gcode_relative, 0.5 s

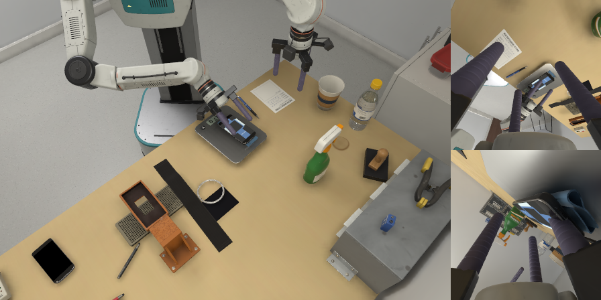R 517 348 53, 57 66 -50, -32 -38 -87, 78. L 421 521 208, 0 0 -100, 95 31 0, 100. Camera 1229 370 980, -55 -6 -83, -6 100 -3

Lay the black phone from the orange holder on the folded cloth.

T1 G91 G1 X-1.0 Y0.1 Z-2.3 A0.0 B0.0 C0.0 S69.1
